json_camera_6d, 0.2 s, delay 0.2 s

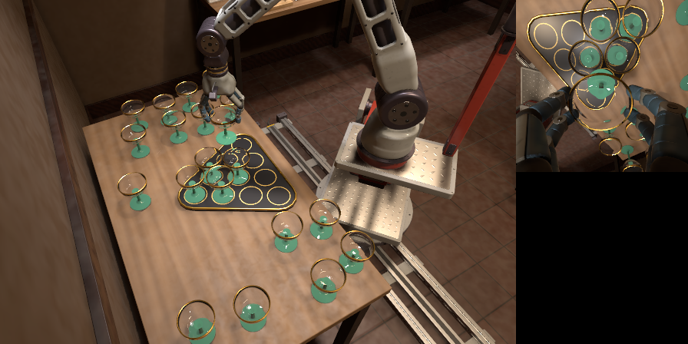R -107 -176 1091, 3 67 74, -100 -5 8, 74, tips 19 -48 147, 18 42 147, -18 41 147, -18 -44 147. Base. Camera 927, -2 -67 -75
{"arm": {"position": [-0.107, -0.176, 1.091], "rotation": [-0.094, 0.743, -0.663, -0.995, -0.052, 0.083], "gripper": 0.074, "thumb": [0.019, -0.048, 0.147], "index": [0.018, 0.042, 0.147], "middle": [-0.018, 0.041, 0.147], "ring": [-0.018, -0.044, 0.147]}, "base": [0.000, 0.000, 0.000]}

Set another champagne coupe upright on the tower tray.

{"arm": {"position": [-0.113, -0.170, 1.148], "rotation": [-0.027, 0.747, -0.664, -0.999, -0.005, 0.034], "gripper": 0.059, "thumb": [0.019, -0.042, 0.147], "index": [0.018, 0.030, 0.146], "middle": [-0.018, 0.029, 0.146], "ring": [-0.018, -0.029, 0.146]}, "base": [0.000, 0.000, 0.000]}
